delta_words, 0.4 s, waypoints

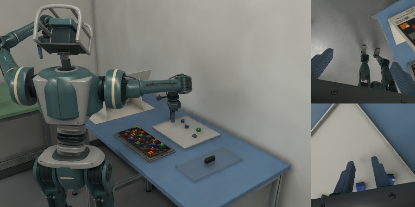R 103 857 1754, -1 100 0, -11 0 99, 32. L -605 502 1844, 0 100 0, 100 0 -8, 110. Base. Camera 910, 0 40 92, 100 0 0

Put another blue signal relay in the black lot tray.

R right 68 down 14 away 58 cw 13 tipright 1 L right 0 tipaway 0 B500500500
